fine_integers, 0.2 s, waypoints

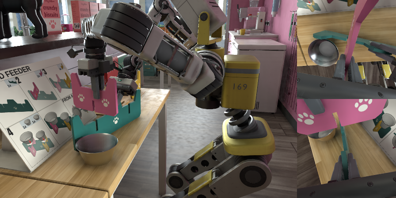R 378 135 98, 21 68 -71, 96 -29 1, 9. L 379 223 176, 0 1 -100, -29 -96 -1, 9. Base. Camera 17 911 408, 26 -92 -31, -96 -26 -2
37796,13461,9773,-20387,-15244,-8501,883,37858,22295,17649,-31020,4548,17,861,0,0,0

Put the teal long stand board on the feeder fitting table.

37785,13453,9898,-20348,-15247,-8391,0,37841,22347,16308,-31130,4733,-28,9,45,-9,2
